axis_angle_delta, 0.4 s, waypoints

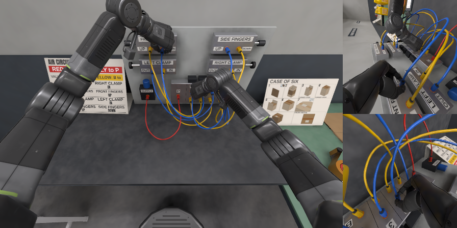R 645 -160 139, 72 -35 -60, 1 87 -50, 2, tips 13 34 124, 16 58 126, 7 45 62, -10 43 55, -22 42 51. L 643 36 366, 72 7 -69, 4 99 14, 3, tips 15 -34 124, 16 -58 126, 6 -45 63, -10 -43 56, -22 -42 51. Base. Head 0 48. Camera 71 0 619, 67 0 -74, 0 -100 0

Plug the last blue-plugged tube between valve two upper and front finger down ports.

right position: 0.1 0.0 0.0; rotation: -0.15 -0.98 -0.15 0.1; gripper: 0.0; thumb: 0.3 2.8 -1.2; index: 0.5 -2.8 -1.4; middle: 0.0 0.0 0.1; ring: 0.0 0.0 0.0; little: 0.0 0.0 0.0
left position: 0.4 0.0 0.1; rotation: -0.51 -0.45 0.73 0.2; gripper: 0.0; thumb: 0.2 -2.7 -1.1; index: 0.5 2.6 -1.2; middle: 0.0 0.0 0.1; ring: 0.0 0.0 0.0; little: 0.1 0.1 0.1
base: 0.0 0.0 0.0
